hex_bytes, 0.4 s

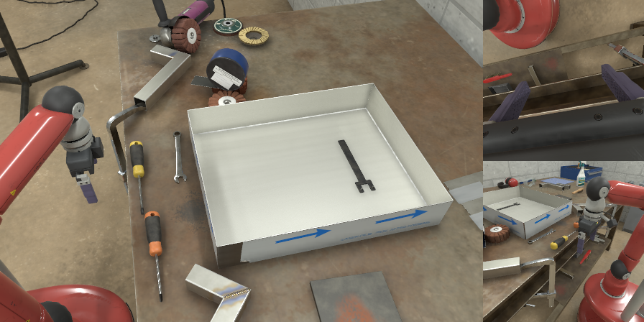R -346 791 653, 0 100 0, -22 0 98, 110. Camera 1669, 0 74 67, 100 0 0

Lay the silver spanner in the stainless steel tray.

76A8296E08097FE59553C
